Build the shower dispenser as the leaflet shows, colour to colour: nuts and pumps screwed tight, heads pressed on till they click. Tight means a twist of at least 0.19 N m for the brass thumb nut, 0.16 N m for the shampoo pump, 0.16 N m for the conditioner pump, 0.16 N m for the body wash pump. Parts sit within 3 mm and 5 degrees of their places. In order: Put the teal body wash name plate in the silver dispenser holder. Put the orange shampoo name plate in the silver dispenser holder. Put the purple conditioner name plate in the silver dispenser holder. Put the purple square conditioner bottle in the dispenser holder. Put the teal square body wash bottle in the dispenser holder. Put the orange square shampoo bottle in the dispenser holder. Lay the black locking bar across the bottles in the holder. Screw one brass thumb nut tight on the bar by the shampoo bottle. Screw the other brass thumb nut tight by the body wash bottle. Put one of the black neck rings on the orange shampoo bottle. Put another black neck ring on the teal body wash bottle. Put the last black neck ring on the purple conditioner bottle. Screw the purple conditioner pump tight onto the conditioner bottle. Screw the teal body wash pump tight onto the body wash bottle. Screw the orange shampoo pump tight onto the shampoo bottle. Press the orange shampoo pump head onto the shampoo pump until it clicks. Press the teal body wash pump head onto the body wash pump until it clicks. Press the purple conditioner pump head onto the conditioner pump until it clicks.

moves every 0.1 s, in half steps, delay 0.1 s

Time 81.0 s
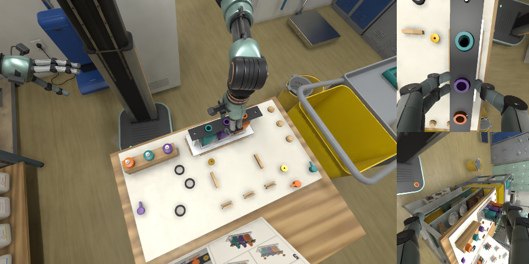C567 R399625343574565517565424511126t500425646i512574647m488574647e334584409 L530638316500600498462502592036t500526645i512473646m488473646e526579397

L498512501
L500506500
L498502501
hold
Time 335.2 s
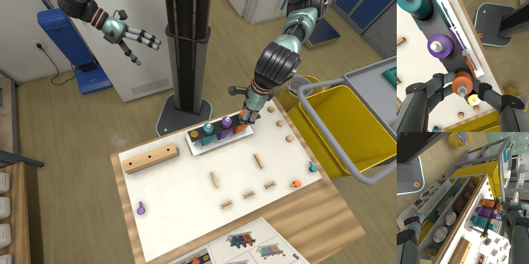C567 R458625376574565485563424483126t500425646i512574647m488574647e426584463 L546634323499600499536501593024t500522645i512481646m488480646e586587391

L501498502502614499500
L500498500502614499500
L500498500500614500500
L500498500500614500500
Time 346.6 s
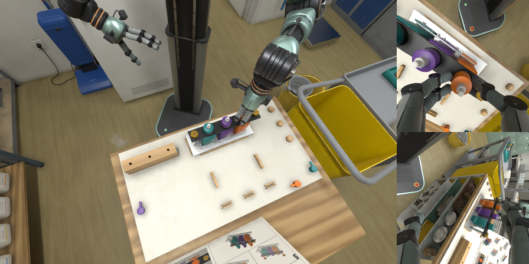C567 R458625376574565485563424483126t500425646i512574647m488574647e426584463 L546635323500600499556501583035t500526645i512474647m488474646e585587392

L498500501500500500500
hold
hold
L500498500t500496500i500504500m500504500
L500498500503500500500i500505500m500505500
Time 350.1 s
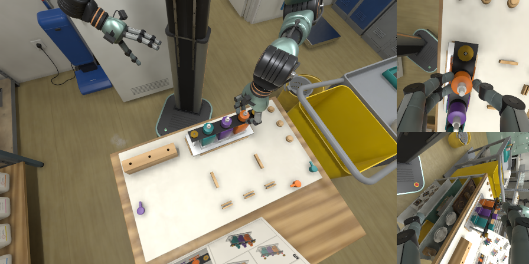C567 R458625376574565485563424483126t500425646i512574647m488574647e426584463 L546635322500600500545500411031t500525645i512476647m488476646e584588391

Li500497500m500498500
Lt500502500
Lm500499500
L498498501m500499500
Lt500501500
L498494501
L498474501
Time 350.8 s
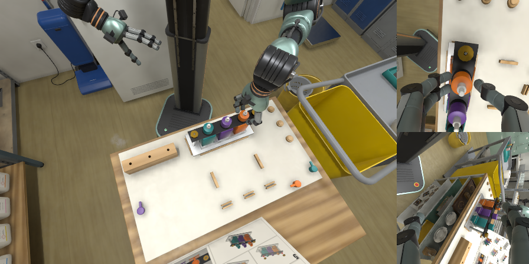C567 R458625376574565485563424483126t500425646i512574647m488574647e426584463 L546635322501600500545500411037t500527645i512473647m488474646e584588391

L502450499500498500500
L512438489500482500500
L523446480500464500500
L536480465500444500500
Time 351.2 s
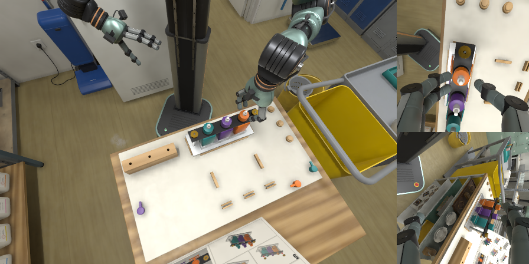C567 R458625376574565485563424483126t500425646i512574647m488574647e426584463 L547627321501600500550500413037t500528645i512473647m488473646e590584386

L545516455501428502500
L550534451500420500500
L548536452500420500500
L550536454499418498500
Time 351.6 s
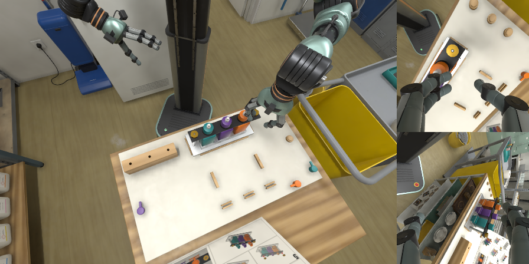C567 R458625376574565485563424483126t500425646i512574647m488574647e426584463 L558629311500600501589500454037t500528645i512473647m488473646e599576377

L550534454499420498500
L551536452499418498500
L551536449497418500500
L550534451497420500500
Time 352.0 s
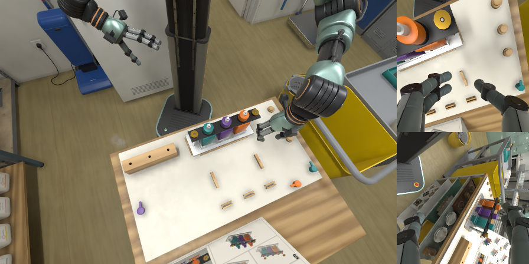C567 R458625376574565485563424483126t500425646i512574647m488574647e426584464 L568637300500600501599500512037t500528645i512473647m488473646e597577373

L551534452499420498500
L550534454500420500500
L547534453499420498500
L548534452499420498500
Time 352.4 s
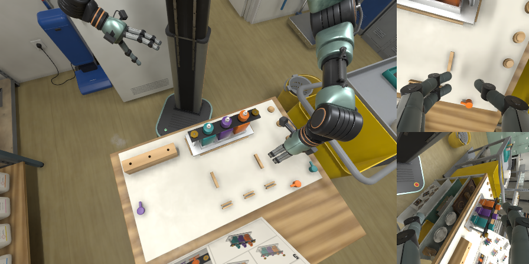C567 R458625376574565485563424483126t500425646i512574647m488574647e426584464 L578644290499600501580500561037t500528645i512473647m488473646e593578368

L548534452499420498500
L551534452499420498500
L548534452499420498500
L548532455499422498500
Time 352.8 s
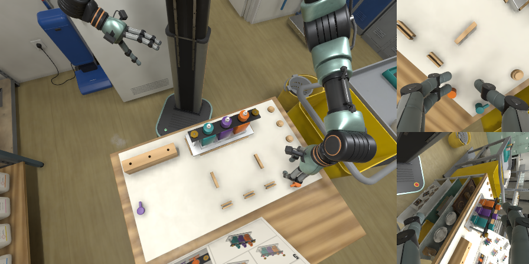C567 R458625376574565485563424483126t500425646i512574647m488574647e426584464 L590653278499600501524499597037t500528645i512473647m488473646e585579354

L545530458499428498500
L535524467499442498500
L521514479499462498500
L511504491499480498500
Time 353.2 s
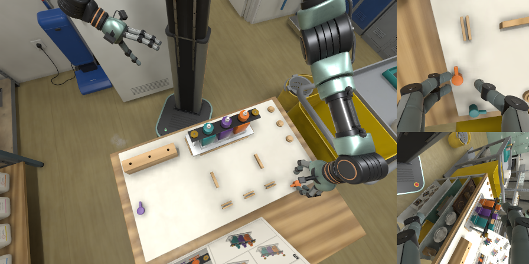C567 R458625376574565485563424483126t500425646i512574647m488574647e426584464 L599659269499600501476499597037t500528645i512473647m488473646e579575341

hold
L500498503
hold
hold
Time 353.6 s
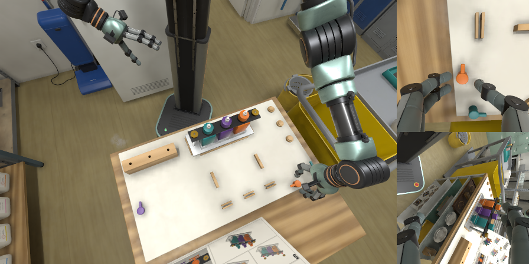C567 R458625376574565485563424483126t500425646i512574647m488574647e426584464 L600660269499600500470500596037t500528645i512473647m488473646e579575341

L497510500500500497500
L499522498
L497524500
L500518503
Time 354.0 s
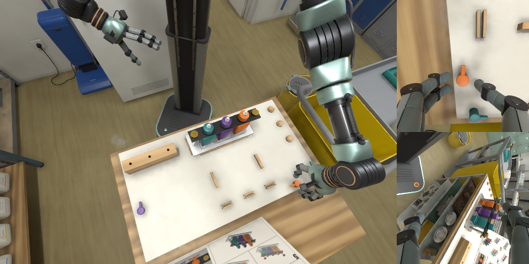C567 R458625376574565485563424483126t500425646i512574647m488574647e426584464 L600663268500600500470500596037t500528645i512473647m488473646e576574337

L500510503
hold
hold
hold
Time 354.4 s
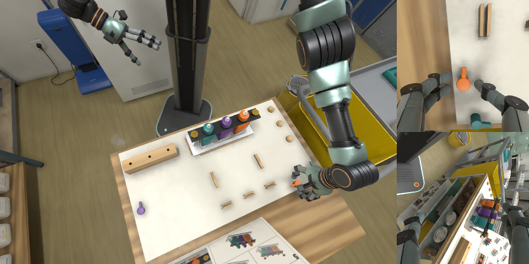C567 R458625376574565485563424483126t500425646i512574647m488574647e426584464 L600665268500600500471500596037t500528645i512473647m488473646e575573336

hold
Lt500496500i500505500m500504500
Li500506500m500505500
Lt500496500
Lt500496500i500506499m500505500
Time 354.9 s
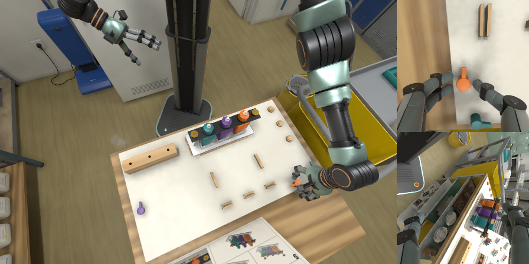C567 R458625376574565485563424483126t500425646i512574647m488574647e426584464 L600665268500600500471500596029t500524645i512478647m488477646e575573336

Lt500496500i500506499m500505500
Lt500496500i500506500
Lt500496500m500505500
Lt500496500i500504500m500505500
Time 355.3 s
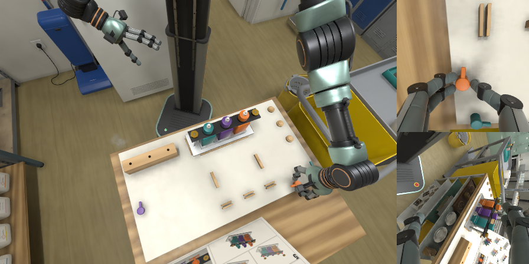C567 R458625376574565485563424483126t500425646i512574647m488574647e426584464 L600665268500600500471500596020t500520645i512484647m488482646e575573336

Lt500498500i500505500m500505500
Lt500501500i500506500m500499500
Lt500495499i500503499m500503499
Lt500490496i500505497m500507497
Lt500489496
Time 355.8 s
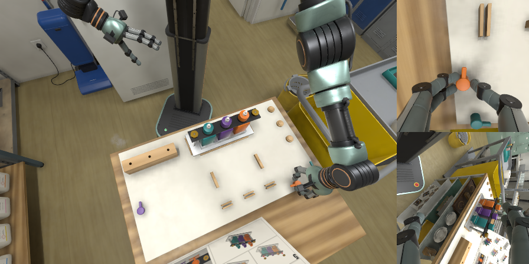C567 R458625376574565485563424483126t500425646i512574647m488574647e426584464 L600665268500600500471500596018t500520646i512487647m488483647e575573336

Li500505497
L497494503500502500500t500491497i500507498m500508498
L489480509500508500500
L480464520499516498500
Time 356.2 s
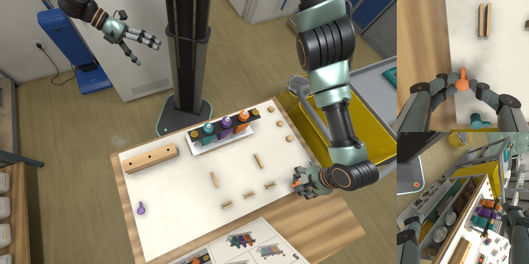C567 R458625376574565485563424483126t500425646i512574647m488574647e426584464 L600665268500600500472500596016t500518645i512486646m488484647e576575339

L468458533499526498500t500490497m500509497
L458456543500532500500t500489496i500508497m500510496
L449456548501538502500t500487495i500509496m500511496
L441452554501546502500
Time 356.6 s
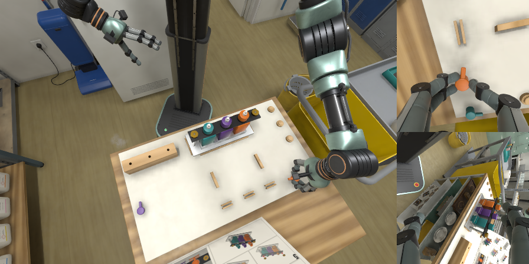C567 R458625376574565485563424483126t500425646i512574647m488574647e426584464 L594657274501600500488501599016t500518645i512487647m488484647e582580351

L435448560501550502500
L434448561501552502500
L434448561501552502500
L435448560501552502500
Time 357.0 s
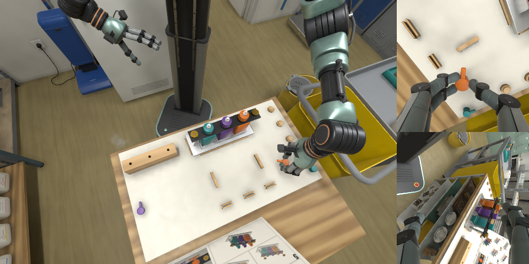C567 R458625376574565485563424483126t500425646i512574647m488574647e426584463 L579646288501600500529500596015t500518645i512487646m488484647e592580368

L434446561501552502500
L434446561501552502500
L432446559501552502500
L434446558501552502500
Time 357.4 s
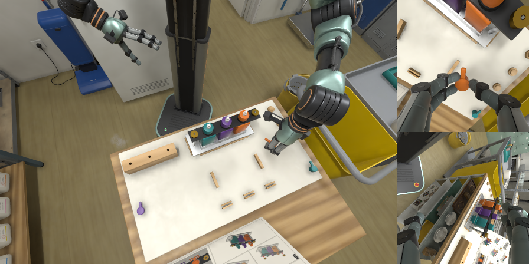C567 R458625376574565485563424483126t500425646i512574647m488574647e426584463 L565635301501600499563500578015t500518645i512487646m488484647e597577375

L435448557500550500500
L438450557500548500500
L444458552501544502500
L458472537501532502500
